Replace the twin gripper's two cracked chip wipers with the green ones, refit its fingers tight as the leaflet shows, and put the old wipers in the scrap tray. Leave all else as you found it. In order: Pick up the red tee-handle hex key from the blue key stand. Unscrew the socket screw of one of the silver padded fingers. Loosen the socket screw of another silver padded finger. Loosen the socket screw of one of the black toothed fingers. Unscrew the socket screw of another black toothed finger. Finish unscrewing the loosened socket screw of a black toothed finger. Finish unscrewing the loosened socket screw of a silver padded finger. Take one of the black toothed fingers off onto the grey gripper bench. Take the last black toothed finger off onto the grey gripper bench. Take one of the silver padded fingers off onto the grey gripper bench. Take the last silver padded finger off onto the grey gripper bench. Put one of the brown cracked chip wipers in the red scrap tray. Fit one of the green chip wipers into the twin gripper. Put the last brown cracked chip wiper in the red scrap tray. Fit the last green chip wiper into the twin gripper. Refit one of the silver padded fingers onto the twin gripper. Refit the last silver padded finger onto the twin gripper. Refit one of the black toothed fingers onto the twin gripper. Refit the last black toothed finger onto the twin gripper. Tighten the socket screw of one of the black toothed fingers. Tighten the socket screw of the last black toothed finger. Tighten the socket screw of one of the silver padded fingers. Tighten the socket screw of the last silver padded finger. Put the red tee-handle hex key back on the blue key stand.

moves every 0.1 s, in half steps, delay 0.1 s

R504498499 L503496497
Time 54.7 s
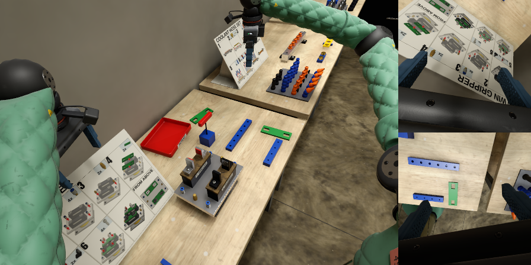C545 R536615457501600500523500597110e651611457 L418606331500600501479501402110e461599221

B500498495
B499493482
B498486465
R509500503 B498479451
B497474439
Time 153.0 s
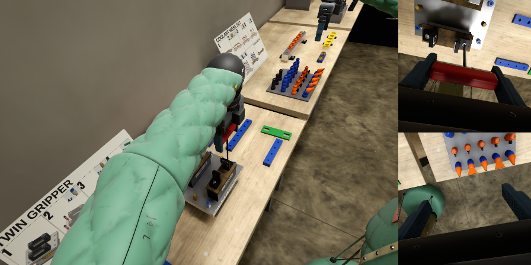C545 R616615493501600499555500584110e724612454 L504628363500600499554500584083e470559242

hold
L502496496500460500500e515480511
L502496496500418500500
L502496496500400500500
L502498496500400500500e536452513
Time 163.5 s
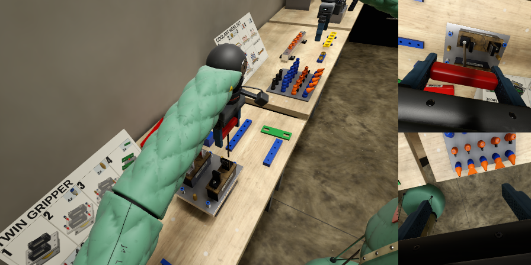C545 R616615493501600499555500584110e724612454 L505622363500600501434501425083e455593250

L500498496500604500500
L500496496500566500500
L501498498
L501498498499504502500
hold
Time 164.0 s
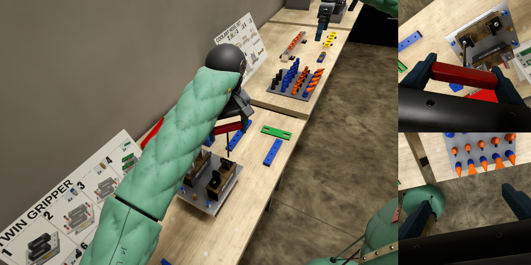C545 R616615493501600499555500584110e724612454 L505622363501600501403501476083e453601253

hold
L502508496500510500500e503490499
L502518496501520498500e505480494
L501518498501524498500e503490499
L499512497500522500500e497508505
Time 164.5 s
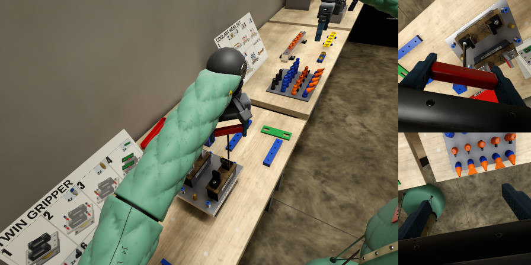C545 R616615493501600499555500584110e724612454 L506625363501600500401501485083e453598251

L499508497500514500500
L499506497
L501504498
L502504496
L502502496
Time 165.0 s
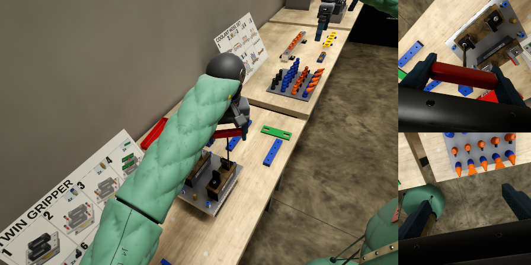C545 R616615493501600499555500584110e724612454 L505628363501600500400501494083e453600251

hold
hold
L501496498500454500500
L502496496500408500500e508470497
L502496496502388501500
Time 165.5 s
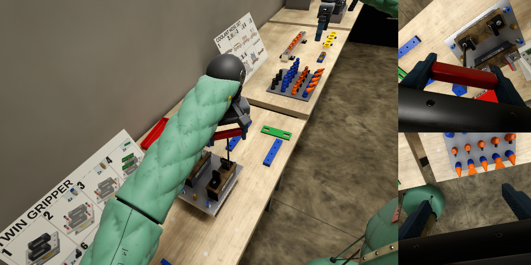C545 R616615493501600499555500584110e724612454 L505628363501600500404501472083e453599251

L502496496502390501500e511462494
L501496498500388500500
L499496497500384500500e512462497
L501498498500386500500
L502496496502386501500e515460496
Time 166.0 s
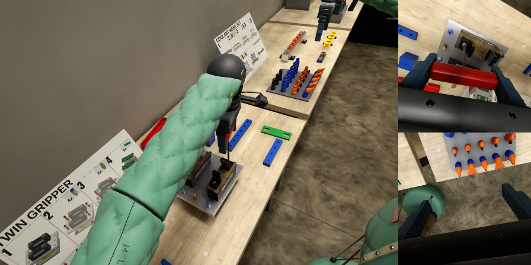C545 R616615493501600499555500584110e724612454 L505628363500600500474500403083e456588248

L502496496502386501500
L502496496502386501500e517458497
L501498498501388498500
L501496498501388498500e520458500
L499498497500386500500
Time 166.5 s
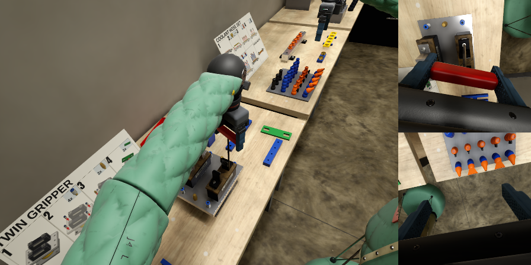C545 R616615493501600499555500584110e724612454 L505628363500600500569500428083e461577245

L500496496502384501500e524452500
L500496496502388501500
L500496496500388500500e527452504
L499498497500388500500
L499496497500386500500e532450506
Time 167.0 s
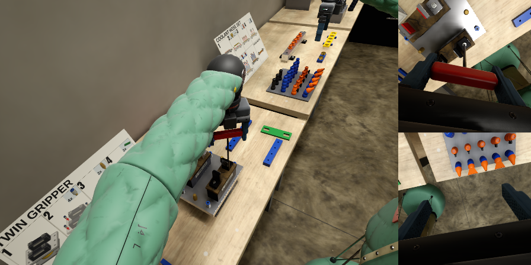C545 R616615493501600499555500584110e724612454 L505628363500600499597501523083e467565242

L501496498500386500500
L501496498500386500500e537448511
L502498496500388500500
L502496496500386500500e545444512
L500496496500386500500
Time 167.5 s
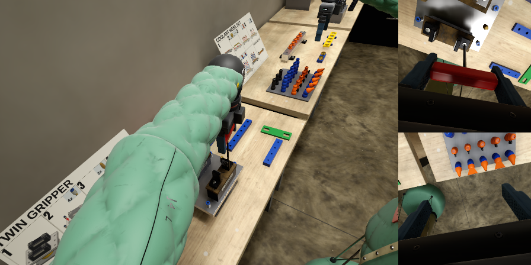C545 R616615493501600499555500584110e724612454 L505628363501600499530501596083e477551241

L499496497499388502500
L500496496500386500500e554442521
L502496496500396500500
L502492496500442500500
L502488496500490500500
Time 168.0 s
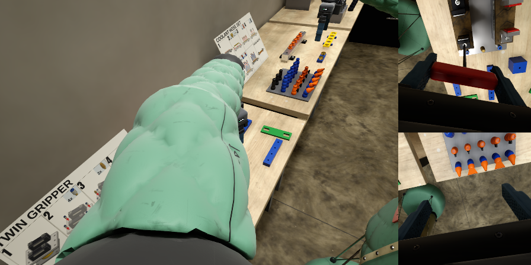C545 R616615493501600499555500584110e724612454 L505628363501600499438501579083e491535242

L499474497500522500500
L499464497500540500500
L501470498500570500500
L501486498500598500500e448552507
L501496498500612500500e445560509
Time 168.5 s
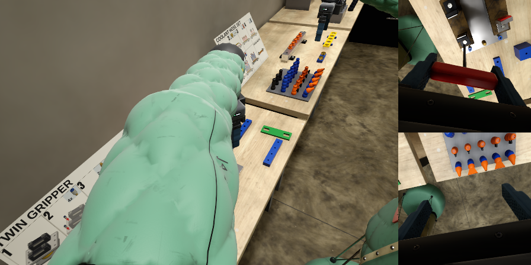C545 R616615493501600499555500584110e724612454 L505622363500600499472501596083e488538241

L501498498500612500500
L501498498500614500500
L499498497501612498500e454560514
L502498496501616498500
L502496496502612501500e461554517
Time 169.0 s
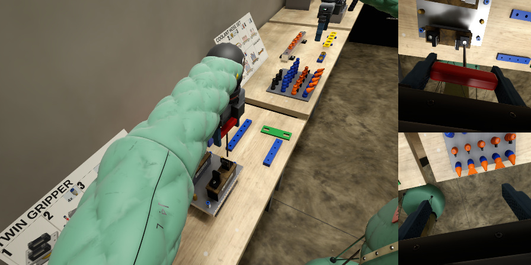C545 R616615493501600499555500584110e724612454 L504622363500600499568501573083e475553241

L501498498502614501500
L501498498500614500500e466554520
L502500496498616499500
L502496496500614500500e473552520
L502496496500614500500
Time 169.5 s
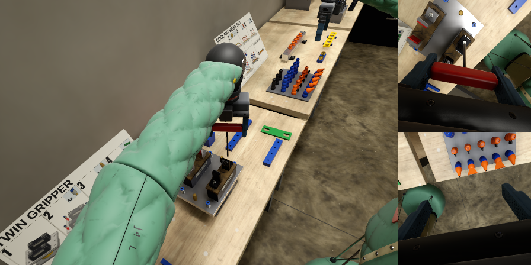C545 R616615493501600499555500584110e724612454 L505622364499600500598501479083e466567243

L502496496500616500500e475550521
L500498496500614500500
L500498496500614500500e477548520
L502500496500612500500
L501498498500614500500e482546525
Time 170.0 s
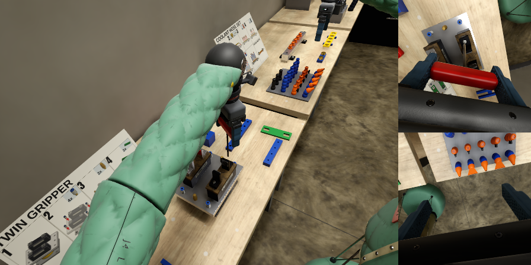C545 R616615493501600499555500584110e724612454 L505622363499600501531501405083e460580245

L501498498500612500500
L502496496500616500500e484546524
L502498496500616500500
L502498496500612500500e488544525
L500498496499614502500
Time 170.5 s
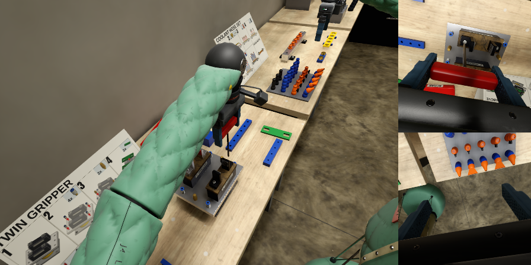C545 R616615493501600499555500584110e724612454 L505622363501600501434501425083e455591249

L499496497499606502500e491538524
L499498497500568500500
L502496496500526500500
hold
L502496496
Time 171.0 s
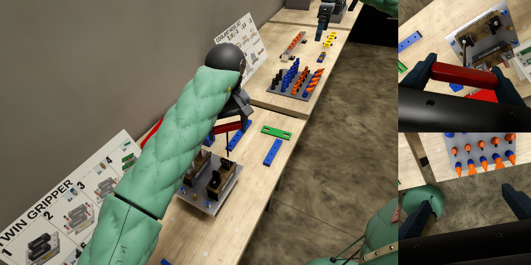C545 R616615493501600499555500584110e724612454 L505622363500600500403501477083e453599252

L501500498500500500500
L499510497500510500500
L499520497500520500500
L500520496500524500500
L502514496500522500500
